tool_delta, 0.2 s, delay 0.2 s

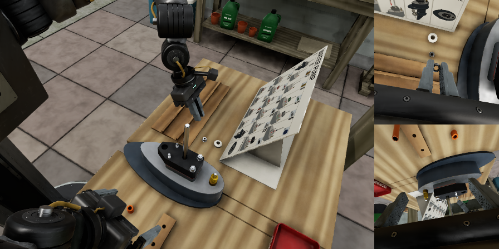R -85 476 157, 35 81 47, -80 0 60, 110. L 65 544 483, 37 90 -22, -50 0 -87, 12. Base. Camera 1468, 4 77 63, 100 -5 0

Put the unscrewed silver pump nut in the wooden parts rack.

R500500500 L500454558500501500488 B500500500
